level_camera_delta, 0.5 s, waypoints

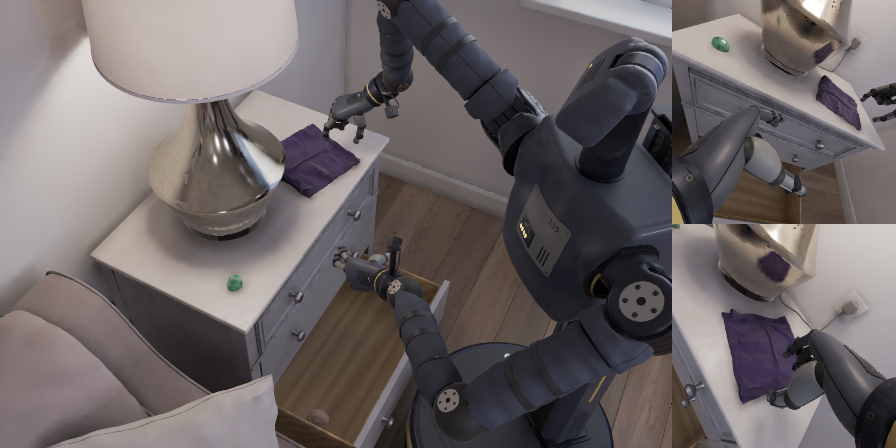R 23 1200 1348, -15 99 1, -99 -15 -4, 39, tips 15 9 125, 15 83 126, 6 44 75, -10 40 66, -22 39 60. L 78 1246 1012, 18 47 86, 98 -17 -12, 96, tips 15 12 123, 24 -106 124, 6 -106 125, -10 -40 66, -21 -39 59. Camera 2007, 1 75 66, 100 -1 0

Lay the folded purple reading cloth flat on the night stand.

R508506481501478489484t500510499i500490500m501500500r500501500l500500499 L500500500t501500500i500500500m500500500r500500500l500500500
